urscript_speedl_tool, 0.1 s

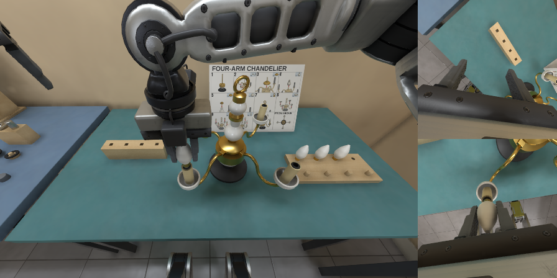R -52 240 185, 0 100 -1, 100 0 6, 33. L -354 121 244, -8 98 20, 77 -7 64, 76. Base. Head 0 46. Camera 478, 0 72 70, 100 0 0

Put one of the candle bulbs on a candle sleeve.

speedl(in_tool([0.000, -0.001, 0.003, 0.02, -0.01, 2.13]), a=5) # right
rq_move(255) # right
speedl(in_tool([0.000, 0.000, 0.000, 0.00, 0.00, 0.00]), a=5) # left
rq_move(79) # left
set_base([0.000, 0.000, 0.00])
set_head([0.00, 0.00])
